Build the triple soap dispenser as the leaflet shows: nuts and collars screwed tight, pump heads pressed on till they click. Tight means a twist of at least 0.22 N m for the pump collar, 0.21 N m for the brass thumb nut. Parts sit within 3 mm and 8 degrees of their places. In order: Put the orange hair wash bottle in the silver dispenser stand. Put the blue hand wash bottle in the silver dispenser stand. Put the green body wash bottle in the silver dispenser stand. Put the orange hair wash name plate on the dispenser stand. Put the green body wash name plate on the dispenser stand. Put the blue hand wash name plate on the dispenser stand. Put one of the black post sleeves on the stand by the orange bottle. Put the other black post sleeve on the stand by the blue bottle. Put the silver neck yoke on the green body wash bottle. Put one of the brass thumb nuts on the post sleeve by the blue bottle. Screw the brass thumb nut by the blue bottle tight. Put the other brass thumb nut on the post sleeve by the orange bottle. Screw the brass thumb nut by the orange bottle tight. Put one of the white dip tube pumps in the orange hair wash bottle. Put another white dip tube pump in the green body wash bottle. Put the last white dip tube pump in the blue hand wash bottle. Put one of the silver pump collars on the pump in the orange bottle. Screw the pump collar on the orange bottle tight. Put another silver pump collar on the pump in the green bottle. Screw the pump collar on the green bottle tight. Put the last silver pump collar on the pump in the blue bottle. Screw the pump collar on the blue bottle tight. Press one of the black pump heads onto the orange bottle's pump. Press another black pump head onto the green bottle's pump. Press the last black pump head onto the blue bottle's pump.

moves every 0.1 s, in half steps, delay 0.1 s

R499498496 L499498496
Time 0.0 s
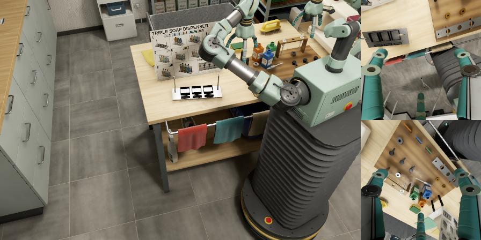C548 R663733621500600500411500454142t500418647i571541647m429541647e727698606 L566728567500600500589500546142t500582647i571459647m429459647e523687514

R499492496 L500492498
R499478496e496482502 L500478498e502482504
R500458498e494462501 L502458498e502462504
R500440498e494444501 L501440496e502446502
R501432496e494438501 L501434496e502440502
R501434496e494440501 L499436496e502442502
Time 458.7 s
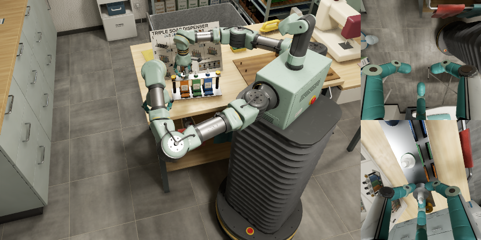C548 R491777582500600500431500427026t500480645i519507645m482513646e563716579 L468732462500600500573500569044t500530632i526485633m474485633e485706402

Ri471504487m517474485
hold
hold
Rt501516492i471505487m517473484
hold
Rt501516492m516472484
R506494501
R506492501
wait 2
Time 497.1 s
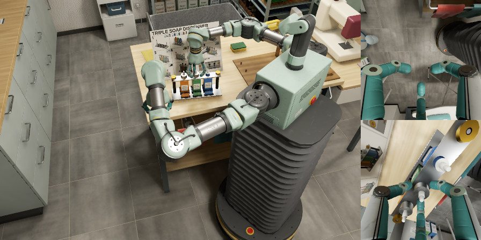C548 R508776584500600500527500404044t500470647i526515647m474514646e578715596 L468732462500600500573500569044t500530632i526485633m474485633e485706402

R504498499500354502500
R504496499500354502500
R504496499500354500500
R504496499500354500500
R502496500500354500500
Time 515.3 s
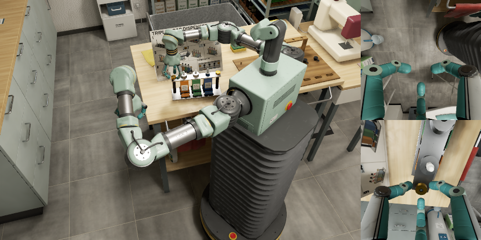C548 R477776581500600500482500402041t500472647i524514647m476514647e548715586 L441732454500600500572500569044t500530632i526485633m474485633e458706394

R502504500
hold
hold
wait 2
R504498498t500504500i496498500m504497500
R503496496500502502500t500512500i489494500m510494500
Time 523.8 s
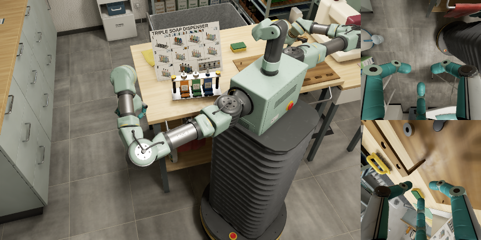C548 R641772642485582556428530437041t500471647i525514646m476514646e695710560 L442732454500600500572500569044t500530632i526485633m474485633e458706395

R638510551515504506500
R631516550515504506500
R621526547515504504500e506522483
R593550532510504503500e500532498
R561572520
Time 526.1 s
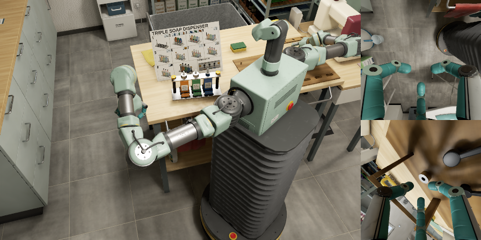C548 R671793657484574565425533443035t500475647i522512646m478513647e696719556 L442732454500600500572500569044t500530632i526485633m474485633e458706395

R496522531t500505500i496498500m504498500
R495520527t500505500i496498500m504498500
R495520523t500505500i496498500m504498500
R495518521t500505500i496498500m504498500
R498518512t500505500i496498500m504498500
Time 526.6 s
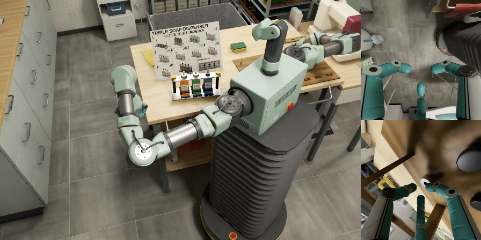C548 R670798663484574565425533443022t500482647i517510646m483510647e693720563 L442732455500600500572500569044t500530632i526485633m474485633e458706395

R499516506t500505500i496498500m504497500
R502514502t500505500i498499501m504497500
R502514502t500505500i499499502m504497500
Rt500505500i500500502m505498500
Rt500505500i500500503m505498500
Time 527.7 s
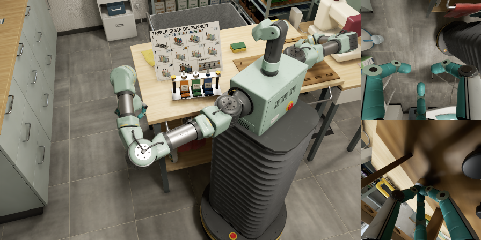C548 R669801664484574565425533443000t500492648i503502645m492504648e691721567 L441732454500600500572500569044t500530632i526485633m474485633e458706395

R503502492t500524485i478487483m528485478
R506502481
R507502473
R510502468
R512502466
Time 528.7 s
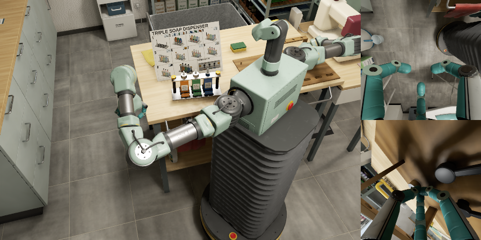C548 R672802656484574565424533444000t500494648i503503645m493503647e694722559 L442732455500600500572500569044t500530632i526485633m474485633e458706395

R508496465
R508496465
R506498471
hold
R503498490
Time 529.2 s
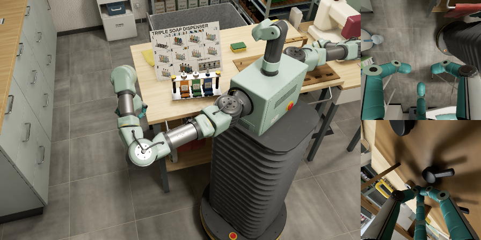C548 R673801650484574565425533443000t500494648i503503645m493503647e697723553 L442732454500600500572500569044t500530632i526485633m474485633e458706395

hold
hold
hold
R500482498
R500466500
R500456500
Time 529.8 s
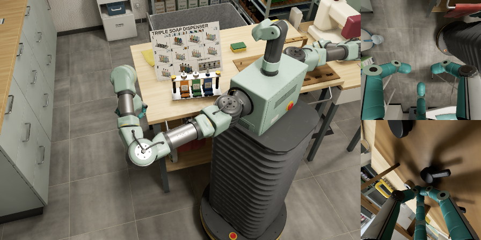C548 R673801649484574565425533443000t500494648i503503645m493503647e697722552 L442732455500600500572500569044t500530632i526485633m474485633e458706395

R500456500
R500468500
hold
hold
hold
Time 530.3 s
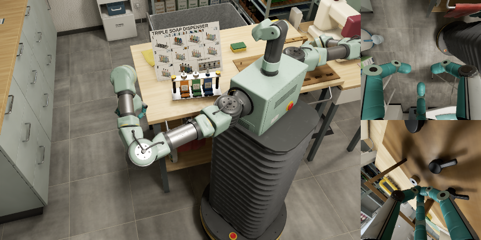C548 R673795650484574565424533443000t500494648i503503645m493503647e698719550 L442732454500600500572500569044t500530632i526485633m474485633e458706395

hold
Rt500507494i497497498m509496494
Rt500493499i504501502m500501499
hold
Rt500493499
Rt500491500
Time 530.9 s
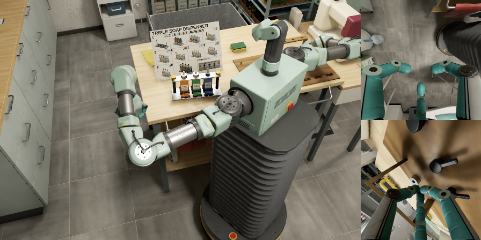C548 R673794650484574565425533443003t500488647i506503646m492503647e698719550 L442732455500600500572500569044t500530632i526485633m474485633e458706395

Rt500490500
Rt500488501
Rt500487501
Rt500486501
Rt500486501
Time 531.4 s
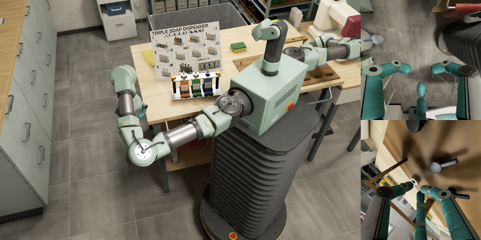C548 R673794650484574565425533443014t500471647i507504647m492504647e698719550 L442732455500600500572500569044t500530632i526485633m474485633e458706395

Rt500485500
Rt500486500
Rt500486499
hold
hold
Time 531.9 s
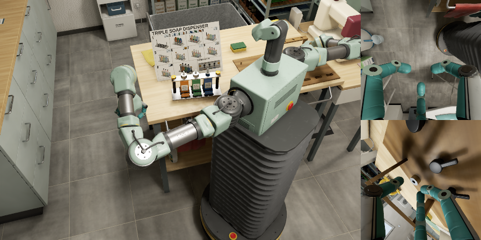C548 R673794650484574565425533443029t500449647i507504647m492504647e698719550 L442732455500600500572500569044t500530632i526485633m474485633e458706395

R498500502497500506500
R495502509494502515500
R492504519491502523500
R491506525488504530500
R490504530486504534500
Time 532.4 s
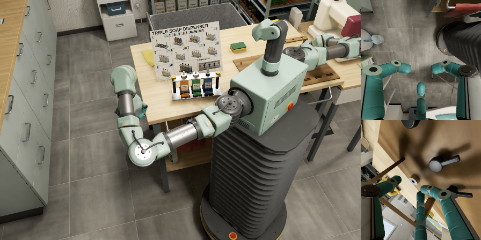C548 R672795652478575563422525443031t500446647i507504647m492504647e698719553 L442732454500600500572500569044t500530632i526485633m474485633e458706395

R486504530486504536500
R485502526488502534500
R486502520491502527500
R492500513494500519500
hold
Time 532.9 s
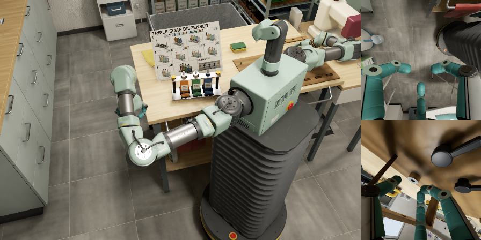C548 R669797657464574557417503444031t500446647i507504647m492504647e695726558 L442732455500600500572500569044t500530632i526485633m474485633e458706395

hold
hold
hold
hold
R495504507
R488512514
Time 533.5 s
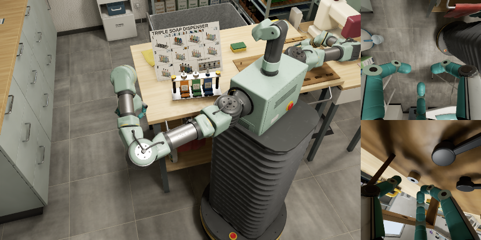C548 R669797657461573556418500443031t500446647i507504647m492504647e694728559 L442732455500600500572500569044t500530632i526485633m474485633e458706395

R484520518
R486524518
R488522518
R490520517
R490520515
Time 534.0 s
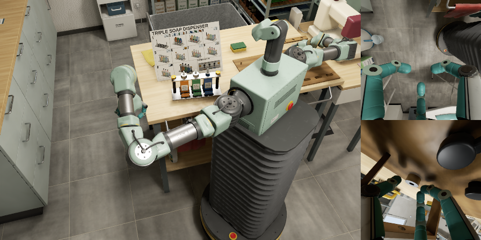C548 R666801661461573556418500443031t500446647i507504647m492504647e691730563 L442732455500600500572500569044t500530632i526485633m474485633e458706395

R490518513
R491512507
R496506502
hold
Ri500501500
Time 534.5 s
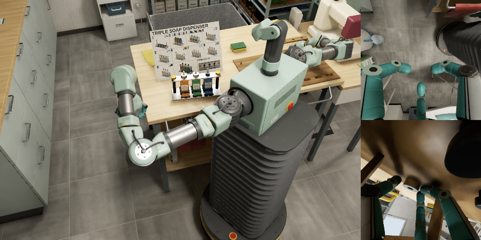C548 R665804664461573556418500443031t500446647i506503646m492504647e689732566 L442732455500600500572500569044t500530632i526485633m474485633e458706395

Ri501501500
Ri501502501
Rt500511500i502502501
Rt500510501i503502502
R500498498t500510501i503502502
Rt500508501i504502502
Rt500509500i504503502
Rt500510500m501500500
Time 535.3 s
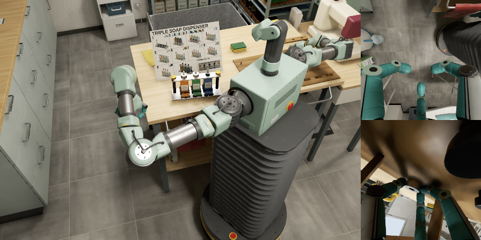C548 R665804664461573556418500443023t500458648i507504647m492504647e689732566 L442732455500600500572500569044t500530632i526485633m474485633e458706395

Rt500511499
Rt500512498i505501502m502498499
Rt500513497i505499501m503496498
Ri505496501m504493497
Rt500511497m504490496
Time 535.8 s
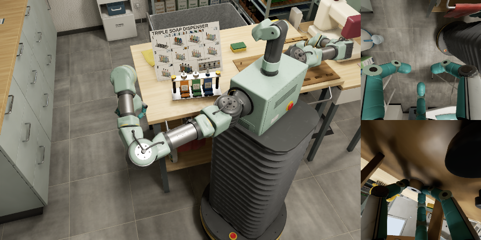C548 R665804664461573557417500444022t500464648i507507647m492507647e689732566 L442732455500600500572500569044t500530632i526485633m474485633e458706395

Ri504497501
Ri503497501m504490496
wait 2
R508488487
R515474478
R520462469
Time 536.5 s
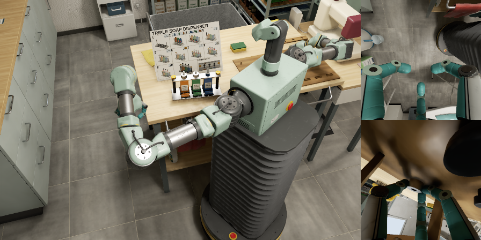C548 R665804663461573556418500443022t500464648i508506648m493506647e689732566 L442732455500600500572500569044t500530632i526485633m474485633e458706395

R520456467i501497499
R513456460i500497499
R504462451i499497499
R486474441e527476446
R469486433i500497500e526476448
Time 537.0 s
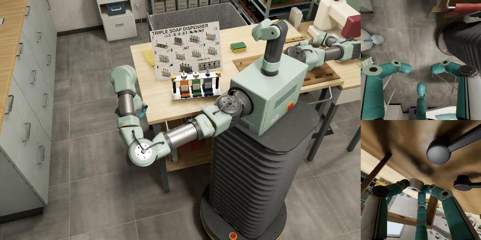C548 R668797656462573556417500444022t500464648i509506648m494506647e694727559 L442732454500600500572500569044t500530632i526485633m474485633e458706395

R449496434e519472461
R434500440500500500500e513460478
R425502447e506454497
R419504452
R418506454e496458519
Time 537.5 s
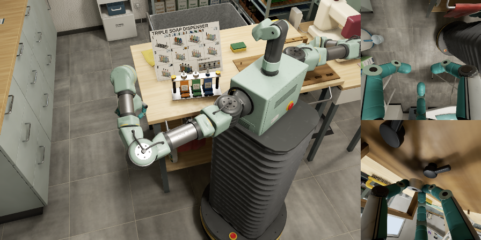C548 R657797644462573557417501444022t500464648i510507648m494506647e698720552 L442732454500600500572500569044t500530632i526485633m474485633e458706395

R418508454m502496498e497492508
R415506452t500506498m501501500e502530488
R417502452t500505499m500504501
R426506459m500505501
R441516467t500504499i497495498m500505501
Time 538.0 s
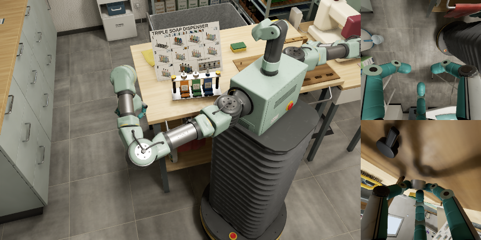C548 R641798635462573556417500444020t500468647i513509650m495501645e698719552 L442732455500600500572500569044t500530632i526485633m474485633e458706395

R459526479m502495498e493560491
R476532489e493546495
R489526493
R498516496
R501510496i499496499
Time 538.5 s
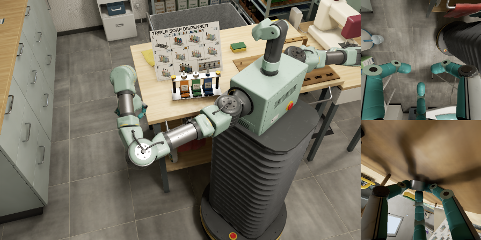C548 R634802632462573557417501444020t500467647i512508649m494498645e697730549 L442732455500600500572500569044t500530632i526485633m474485633e458706395

Ri501498500
Ri503498500m504500498
Ri503499501
hold
R502506498
R501502496
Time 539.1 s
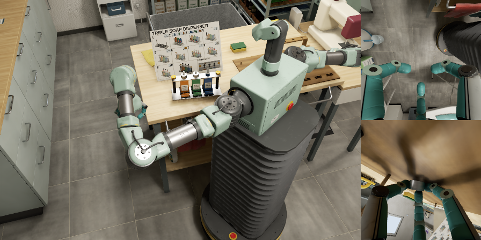C548 R634803632462573557417501444022t500466648i514508650m494498644e697730549 L441732454500600500572500569044t500530632i526485633m474485633e458706395

hold
hold
hold
R501502496
hold
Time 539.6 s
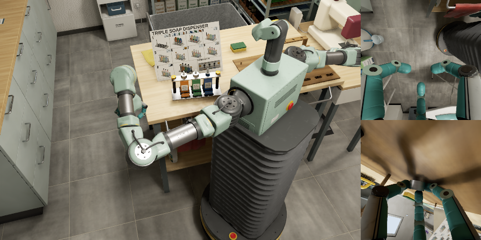C548 R634803632462573557417501444022t500466648i514508650m494498644e697730549 L442732455500600500572500569044t500530632i526485633m474485633e458706395

Ri502498501
Rt500498500i503502500m495503503
Rt500488501i499500499m494503503
R502502498t500486502i501500499m493503503
Rt500486501i501499499m495503501
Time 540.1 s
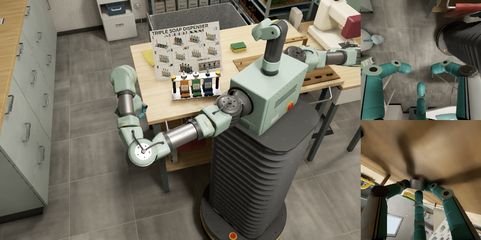C548 R634803632462573557417500444025t500463648i513508649m491500646e697730549 L442732454500600500572500569044t500530632i526485633m474485633e458706395

Rt500490499i501499499
Rt500493498i501498499m499501500
Rt500497499i499498498
Ri497499499
Rt500501500m501501500
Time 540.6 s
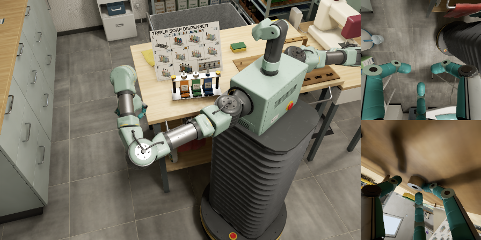C548 R634803632462573556417500444038t500447648i513506647m487502647e697730549 L442732454500600500572500569044t500530632i526485633m474485633e458706395

Rm502502500
Rt500501499m502503500
Rm502502500
Rm501502500
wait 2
R498484496
R494468497
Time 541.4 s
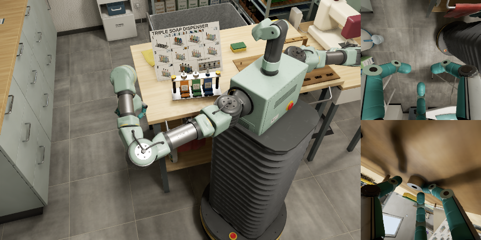C548 R634803632462573556417500444035t500448647i510506647m490506647e697730549 L442732454500600500572500569044t500530632i526485633m474485633e458706395

R493454495
R496448497
R499458496
hold
hold
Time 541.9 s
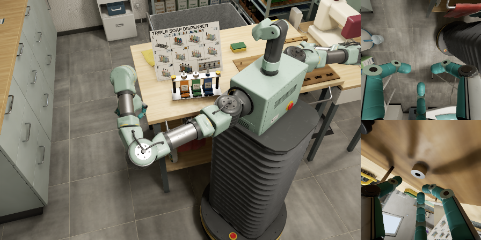C548 R633795631462573556417500444035t500448647i510506647m489506647e698727549 L442732454500600500572500569044t500530632i526485633m474485633e458706395

hold
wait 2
R502488500499498496500t500520500i518510500m483510500
R502478500499492492500
R502476500498486484500
R502482500495480476500
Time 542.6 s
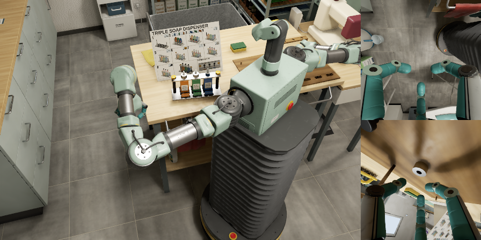C548 R633794631462574556418501443041t500462647i521512647m479512647e698725549 L442732454500600500572500569044t500530632i526485633m474485633e458706395

R502490502494476472500
R504496503494472470500
R507500505491464465500
R507502507488452455500
R507504509483440448500
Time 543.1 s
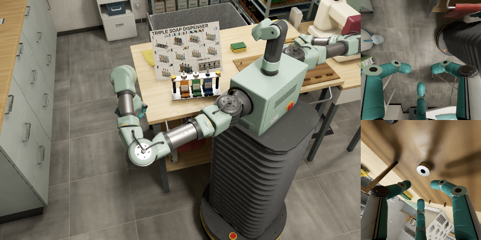C548 R634792632468582547430513430048t500468647i528516647m473516647e696715556 L442732455500600500572500569044t500530632i526485633m474485633e458706395

R507506509479430444500
R505506509475424447500
R505508509471420449500
R507508507468418456500
R509508507467422462500
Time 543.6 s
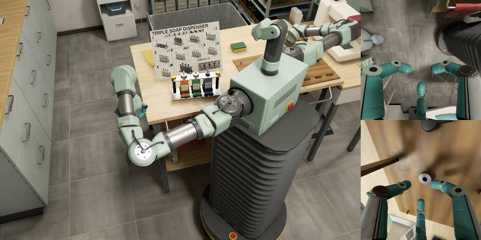C548 R636794633484596524474519405048t500468647i528516647m473516647e688708572 L441732455500600500572500569044t500530632i526485633m474485633e458706395

R507510505470434470500
R505510505475450479500
R502508504484468488500
hold
hold
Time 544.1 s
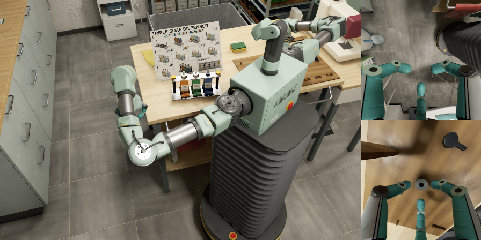C548 R637796634498600501518501402048t500468647i528516647m473516647e679711583 L442732455500600500572500569044t500530632i526485633m474485633e458706394

hold
hold
hold
R500514498502500498500
R502530498
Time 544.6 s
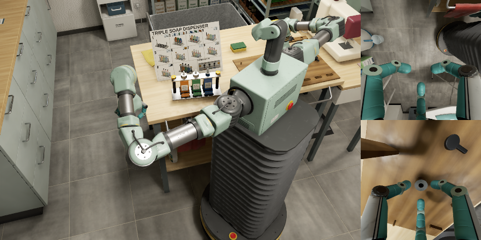C548 R637797634499600500521500402048t500468647i528516647m473516647e679711583 L442732454500600500572500569044t500530632i526485633m474485633e458706394

R502542500
R502542500
R502530500
hold
R502506498
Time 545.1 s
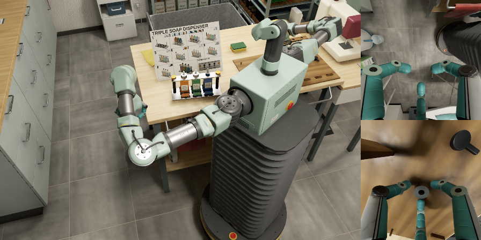C548 R638804635500600500521500402048t500468647i528516647m473516647e677713585 L442732455500600500572500569044t500530632i526485633m474485633e458706394

hold
hold
hold
R500498498500498500500t500505500i496498500m505498500
Rt500512500i489494500m511494500
Rt500512500i489494500m511494500
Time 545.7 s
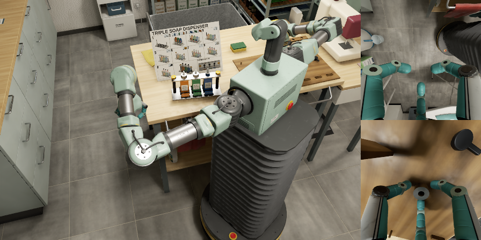C548 R638805635500600500521500402044t500470647i526515647m474515647e676713586 L442732455500600500572500569044t500530632i526485633m474485633e458706394

R502494498t500503499i496498499m504497499
R502478500t500508497i489494495m511493495
R498462500t500515493i481489489m519489489
R487456496500492500500t500520491i476486486m525486485
R474460489500478500500
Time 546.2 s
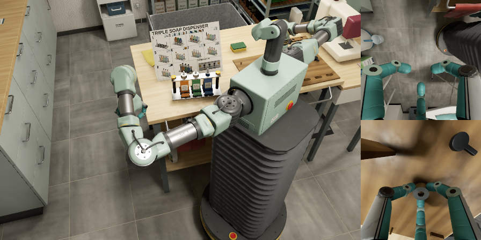C548 R637802635500600500522500402027t500479646i519510646m481511646e677712585 L442732455500600500572500569044t500530632i526485633m474485633e458706394

R453462478500454500500i477488487
R431460468500432500500
R416458458500414500500
R407458451500404500500
R401458448500398500500
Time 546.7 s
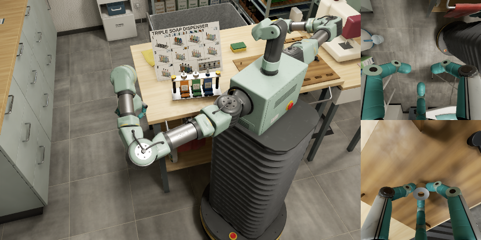C548 R626794630500600500556500417026t500479646i519510646m482511646e677712586 L442732455500600500572500569044t500530632i526485633m474485633e458706394

R394458447498396500500
R393458451498396500500
R395456453498396500500
R395458455500396500500e441510546 Le500500502
R395458453500396500500
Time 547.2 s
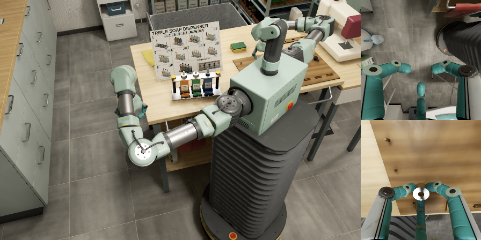C548 R606786620500600500596500473026t500479646i519510646m482511646e670714592 L442732455500600500572500569044t500530632i526485633m474485633e458706394

R393460449500396500500
R392460447500396500500
R392462447500396500500
R397462451498396500500i477490487
R397460453498396500500
